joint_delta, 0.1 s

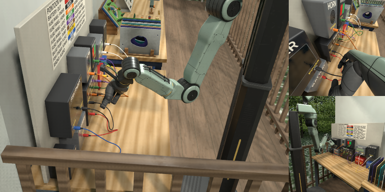R joints -44 12 115 -29 -113 115, 514 279 208, 34 43 -84, 28 -90 -34, 26, tips 22 25 129, 22 87 131, 8 53 89, -13 49 79. Torso joints 694. Base. Camera 80 1264 964, 20 -82 -54, -96 -28 6

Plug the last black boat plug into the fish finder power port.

R468415598513502462501t500499500i500501500r500500500 B500500500
